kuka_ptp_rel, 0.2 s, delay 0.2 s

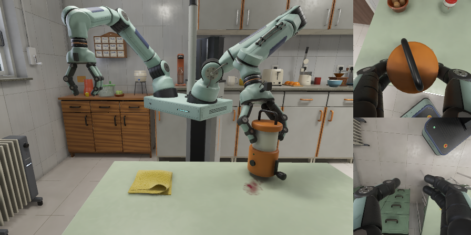R joints -18 46 11 74 -51 85 -123, 643 -12 255, -1 1 -100, -71 70 1, 58, tips 0 -41 176, 15 39 178, -15 40 178. L joints -53 -40 -87 139 -129 63 165, 320 634 137, 28 44 -85, 84 -54 0, 63, tips 0 46 176, 15 -39 178, -15 -41 178. Torso joints 481. Camera 928 851 345, -67 -70 -25, -72 69 0

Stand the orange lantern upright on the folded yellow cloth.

R: PTP_REL {A1 -0.03, A2 0.07, A3 -0.01, A4 -0.08, A5 -0.02, A6 0.05, A7 -0.01}
R: GRIP(57.5)
L: PTP_REL {A1 -1.28, A2 1.64, A3 3.27, A4 -0.81, A5 4.10, A6 0.88, A7 -2.24}
L: GRIP(46.7)
